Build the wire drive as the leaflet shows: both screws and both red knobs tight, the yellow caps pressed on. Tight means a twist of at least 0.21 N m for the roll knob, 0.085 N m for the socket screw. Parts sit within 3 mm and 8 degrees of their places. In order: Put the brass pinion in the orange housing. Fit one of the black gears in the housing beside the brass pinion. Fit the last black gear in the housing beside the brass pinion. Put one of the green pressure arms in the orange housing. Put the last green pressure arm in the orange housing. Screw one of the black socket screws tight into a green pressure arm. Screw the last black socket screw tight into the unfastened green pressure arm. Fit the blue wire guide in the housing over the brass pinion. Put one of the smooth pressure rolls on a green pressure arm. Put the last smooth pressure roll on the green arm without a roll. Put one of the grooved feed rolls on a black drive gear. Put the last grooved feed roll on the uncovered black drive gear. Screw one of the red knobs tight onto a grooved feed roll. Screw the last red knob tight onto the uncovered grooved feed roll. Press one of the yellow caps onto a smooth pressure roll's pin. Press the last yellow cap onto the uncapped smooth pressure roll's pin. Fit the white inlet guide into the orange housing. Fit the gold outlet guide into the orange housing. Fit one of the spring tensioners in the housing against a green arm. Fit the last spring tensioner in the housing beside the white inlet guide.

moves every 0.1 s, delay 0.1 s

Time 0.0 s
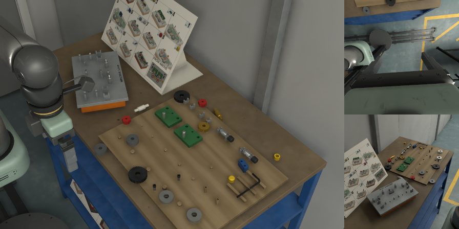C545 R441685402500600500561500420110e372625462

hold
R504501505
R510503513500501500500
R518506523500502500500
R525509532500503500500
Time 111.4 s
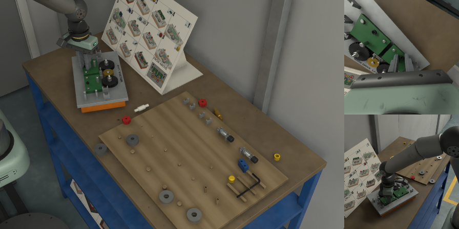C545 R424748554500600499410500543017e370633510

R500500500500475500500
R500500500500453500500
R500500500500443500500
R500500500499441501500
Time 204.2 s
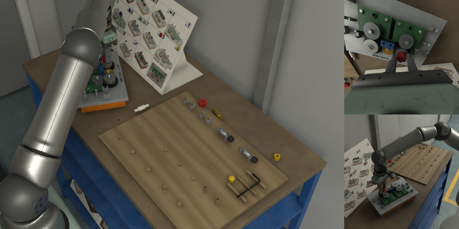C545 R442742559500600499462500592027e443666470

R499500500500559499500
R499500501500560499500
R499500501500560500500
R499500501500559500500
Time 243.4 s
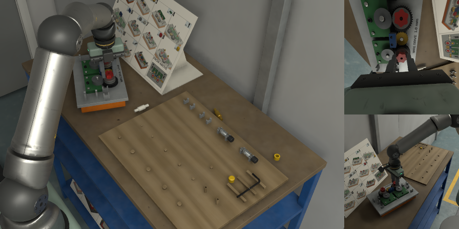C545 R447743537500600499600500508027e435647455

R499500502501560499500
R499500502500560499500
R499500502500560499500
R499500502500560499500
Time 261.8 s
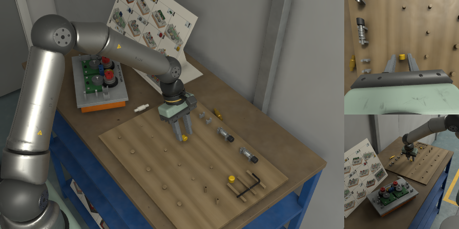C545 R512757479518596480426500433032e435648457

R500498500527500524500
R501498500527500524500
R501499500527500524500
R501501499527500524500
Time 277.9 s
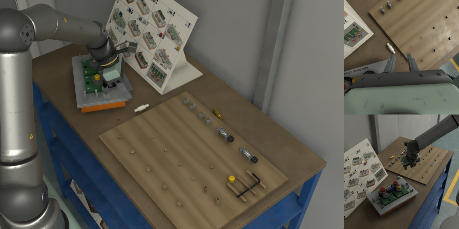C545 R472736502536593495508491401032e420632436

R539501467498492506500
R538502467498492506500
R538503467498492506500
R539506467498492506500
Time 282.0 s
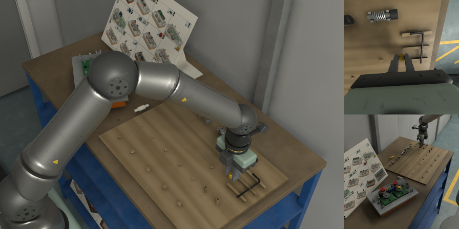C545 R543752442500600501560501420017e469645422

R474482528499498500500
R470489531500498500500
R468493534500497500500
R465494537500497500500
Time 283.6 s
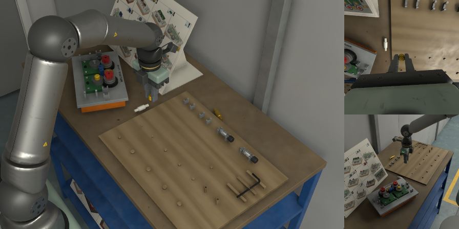C545 R481737506500600500572500430017e439636438

R463500539501497500500
R463500540500497500500
R463501540500497500500
R463500540500497500500
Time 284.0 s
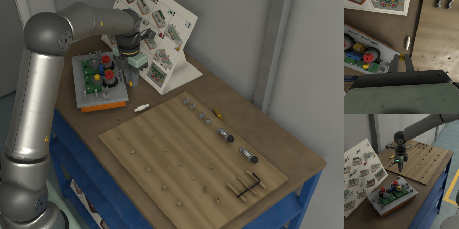C545 R464737524500600500575500434017e433640447

R463499539501497500500
R463500539501497500500
R462500540500497500500
R463500540500497500500
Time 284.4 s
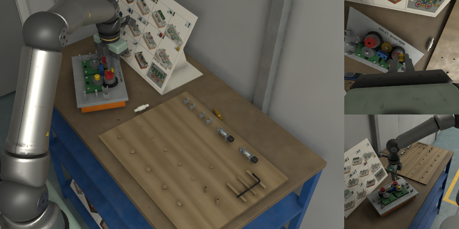C545 R450737538500600501577500437017e430645455

R464501538
R467502535501498500500
R477506525
R487510514500499501500
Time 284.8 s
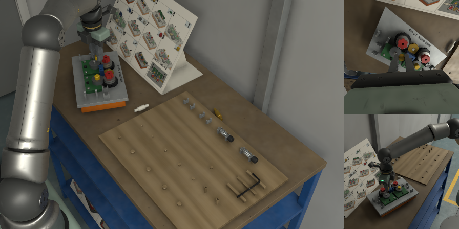C545 R435738554500600501580500439017e424654466

R495507506
hold
hold
hold
R500501500
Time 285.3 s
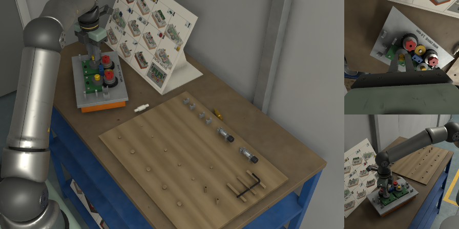C545 R433740557499600501580501440017e424658469

R499502499
R499504498501499499500
R499504499
R499504500500500500500
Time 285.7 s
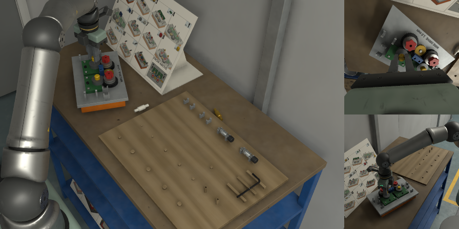C545 R432741556500600502580501441017e423657469

R500506500
R500506500
R500505500
R500505500
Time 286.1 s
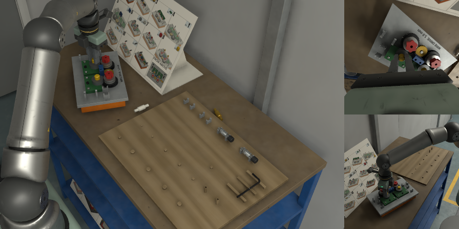C545 R432743556500600501580501440017e423658470

R500505500
R500506500
R500509500
R500510500
R500510499
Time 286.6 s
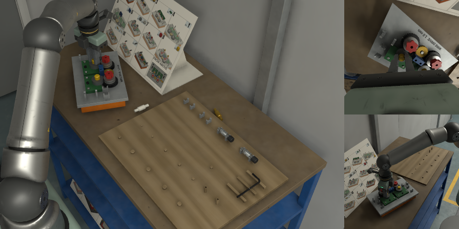C545 R432744556500600502580501440017e423658470

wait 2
R500505499
R500501499499500500510
R500500499499500500507
hold
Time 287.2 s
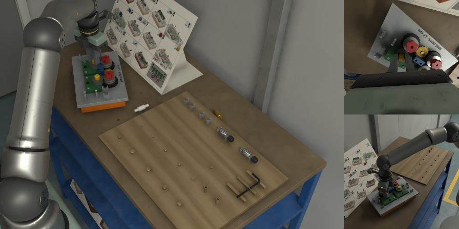C545 R432744556500600501580501440027e423658470

hold
R500498500
R501490500
R503481498
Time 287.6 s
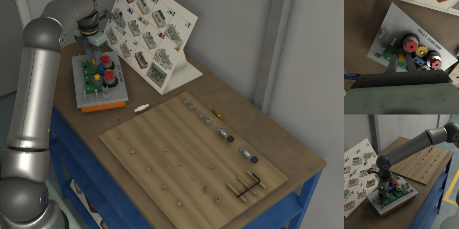C545 R432744556500600501580501440024e423658470

R512481489500503500500
R523487478500506500506
R532493470500507500500
R536498467500508500500
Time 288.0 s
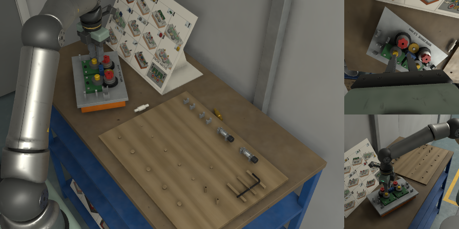C545 R439736550500600501577501436030e426650462

R537501465500508500500
R537502465499508500500
R537501465499509500500
R537502465500509500500
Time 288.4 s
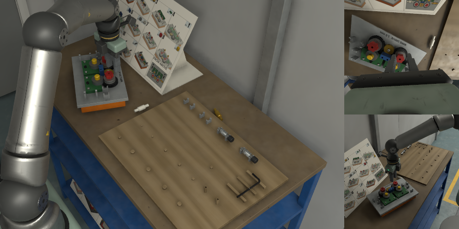C545 R456737535500600501568500427030e431644453

R537504465500508500500
R536508467499508500500
R528518474499507500500
R519527482500504500500
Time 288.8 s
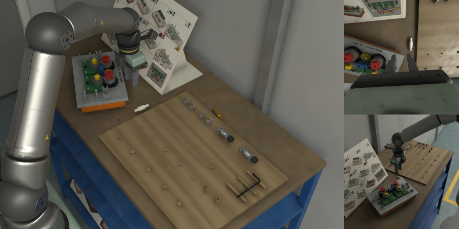C545 R472740520500600501558500419030e436641447

R510527491500502500500
R504521496
R500511499
hold
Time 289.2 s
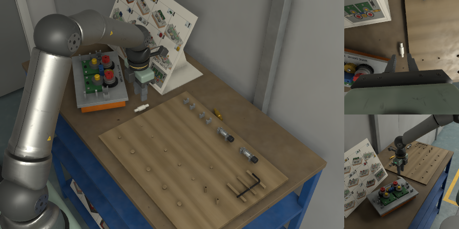C545 R475750516500600500556500417030e438643449

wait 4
R500500501
hold
hold
hold
R500510499
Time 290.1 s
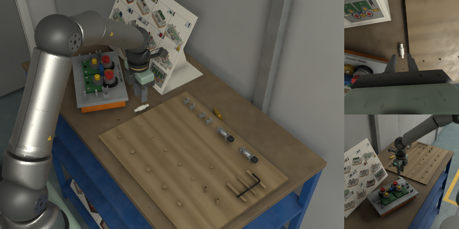C545 R475750517500600500556500417030e438643449

R500519499
R500522500
R500521500
R500519500
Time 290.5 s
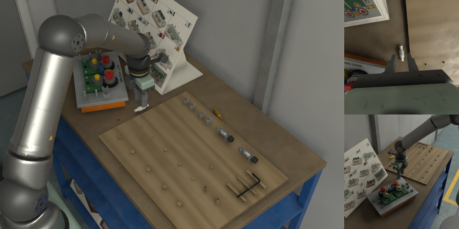C545 R475757516500600500556500417030e440645452

R500515500
R499509500
R500503500
hold
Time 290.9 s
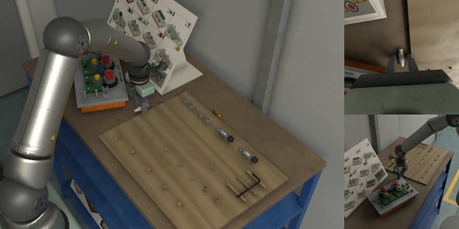C545 R475763516500600500556500417030e441648455

R500499500500500500477
hold
R500500500
hold
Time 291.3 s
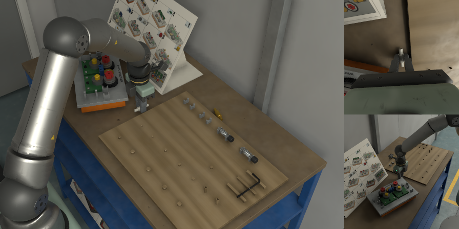C545 R475763516500600500556500417014e441648454

hold
hold
R500488500
R499476500
R496465501500496500500
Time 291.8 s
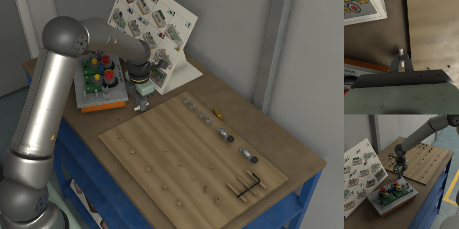C545 R475758516500600501556500417014e440646452

R492461502499490500500
R484462503499481500500
R476467504500472500500
R472476505500466500500
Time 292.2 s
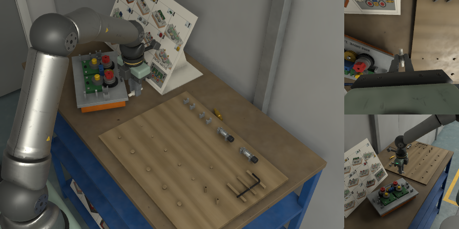C545 R468742518500600500577500436014e436639445

R469485506500463500500
R467492506500462500500
R467496506500462500500
R469502506500464501500
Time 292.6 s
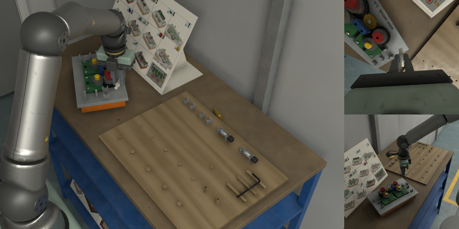C545 R454737520500600501599500488014e433637442

R473507505500467501500
R482514503500478500500
R491518501500489500500
R496512501
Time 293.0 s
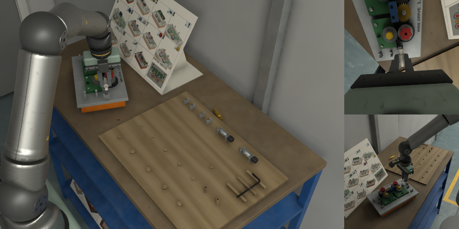C545 R446743521500600500597500523014e433638444

R499503500
R500500500
hold
hold
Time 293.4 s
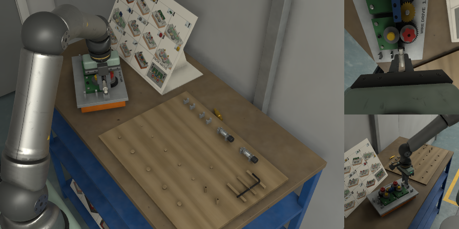C545 R446744521500600500597500523014e433638444

hold
R500501500
R500503500
R500505500500499500500
R500505500
R500505500
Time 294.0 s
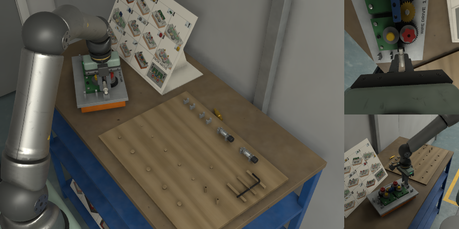C545 R446745521500600501597500524014e434639445

R500505500
R500505500
R500505500
R500504500
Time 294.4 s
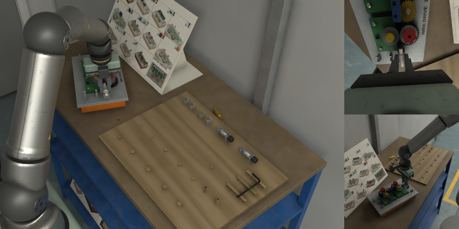C545 R446747521500600500597500524014e434640446

hold
hold
R500500500500500500510
R500500500500500500508
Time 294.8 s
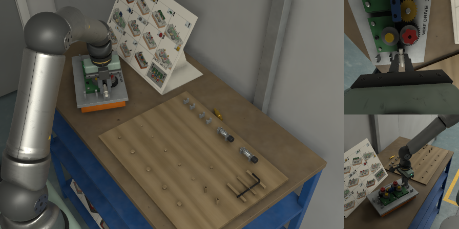C545 R446748521500600500597500524014e434640446

hold
hold
R500494500
R501483500
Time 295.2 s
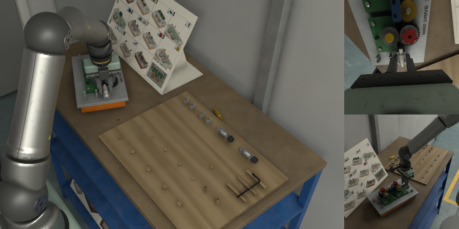C545 R446747522500600500597500524022e434639446

R510477499
R525479498
R538485497500499500494
R546492496500498500500
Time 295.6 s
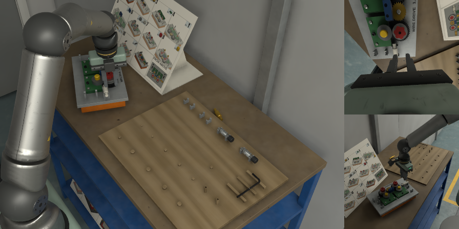C545 R453739521500600501597500524020e435638443

R551497496500498500500
R554499496
R554501496500499500500
R554502496500498499500
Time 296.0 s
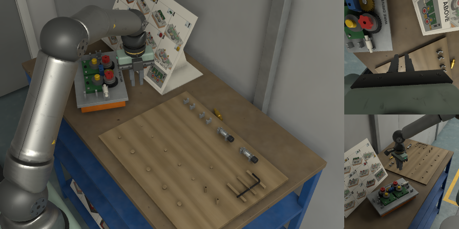C545 R478737519499600500596500527016e446642443

R554505496500498499500
R553509496500498500500
R553513496
R552516496500499500500
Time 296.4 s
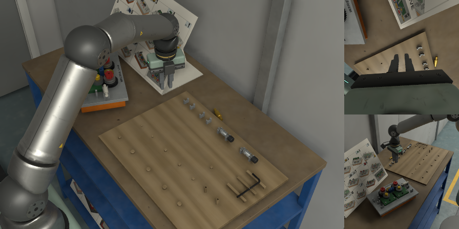C545 R502741518499600500596500529016e458650446

R552515496500498499500
R553512496500498499500
R552510496
R550510496500499500500
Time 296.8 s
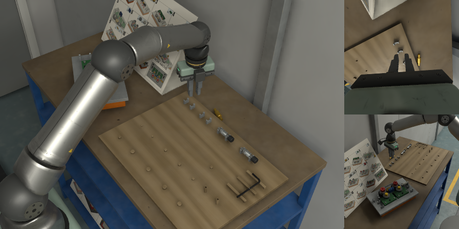C545 R525747516500600500595500532016e470662449

R541511497
R526513498500499499500
R513511499
hold
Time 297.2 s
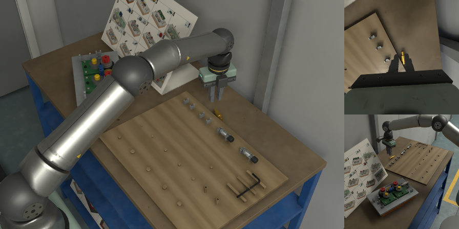C545 R538752515500600500594500533016e478673451

hold
hold
hold
R500509501500499500500
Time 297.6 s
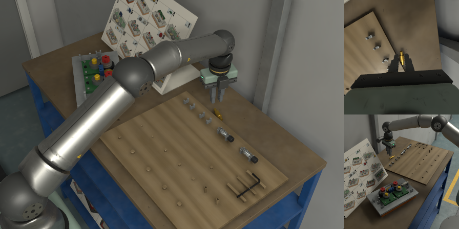C545 R538752515500600500594500533016e478673451

R499518501500498500500
R499521501
R499518500500499500500
R500515500
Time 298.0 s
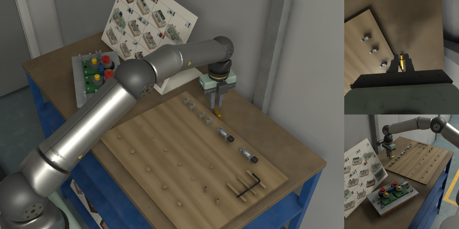C545 R538760516500600500594500535016e479676452

R500512500
R500507499
hold
hold
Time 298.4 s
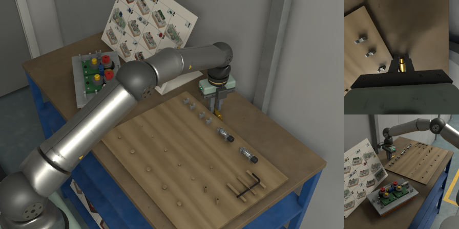C545 R538763515500600500594500535016e479677452

R500500500500500500484
hold
hold
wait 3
R504499502
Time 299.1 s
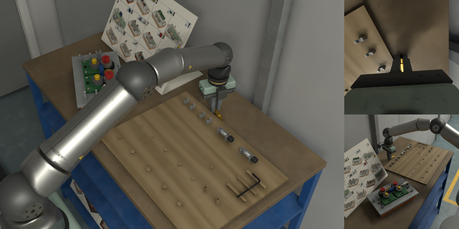C545 R538763515500600500594500535009e479677452

R508499503
R509500503
R508500503
R505501502
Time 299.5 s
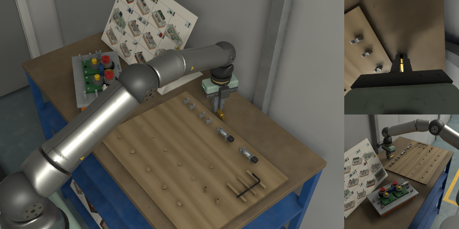C545 R540763516500600500594500535009e480680453

hold
hold
R500500500500500500519
hold
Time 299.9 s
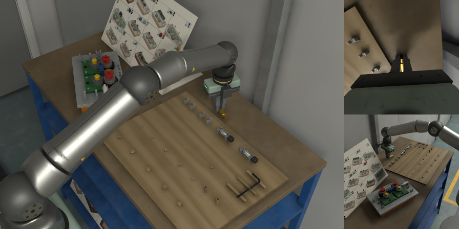C545 R542763517500600500594500535009e481682454

hold
hold
hold
hold
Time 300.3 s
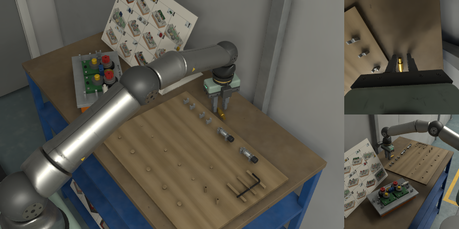C545 R542763517500600500594500535028e481682454

R500500499
R501500496
R503500492
R504500490
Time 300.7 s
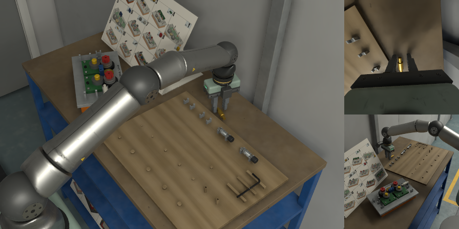C545 R542763516500600500594500535028e481681453

R504500490
R504500491
R503500491
hold
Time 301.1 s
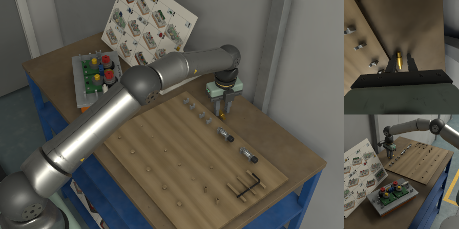C545 R544763511500600500594500535028e482679450

hold
R500500500
R500500500500500500479
hold
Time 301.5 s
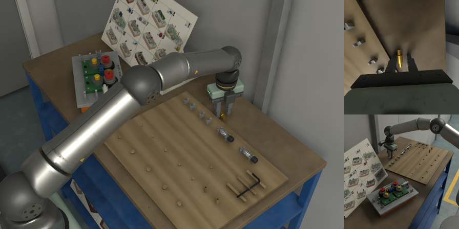C545 R544763511500600500594500535028e482678450

hold
R500500500
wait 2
R500489500
R500477500
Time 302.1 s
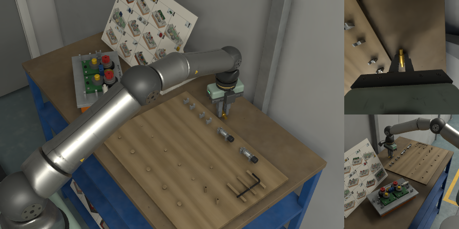C545 R544763511500600500594500535015e482678450

R500464500
R500456500
R499450499
R496452497
